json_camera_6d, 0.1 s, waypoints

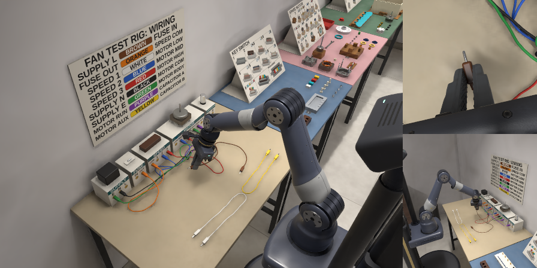R -27 129 1355, -34 77 54, -32 -64 70, 11. Base. Camera 1906, 0 -73 -68
{"arm": {"position": [-0.027, 0.129, 1.355], "rotation": [-0.883, -0.064, -0.465, -0.321, -0.639, 0.699], "gripper": 0.011}, "base": [0.000, 0.000, 0.000]}

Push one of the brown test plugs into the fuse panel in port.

{"arm": {"position": [-0.089, 0.142, 1.336], "rotation": [-0.929, -0.250, -0.273, -0.031, -0.683, 0.730], "gripper": 0.000}, "base": [0.000, 0.000, 0.001]}
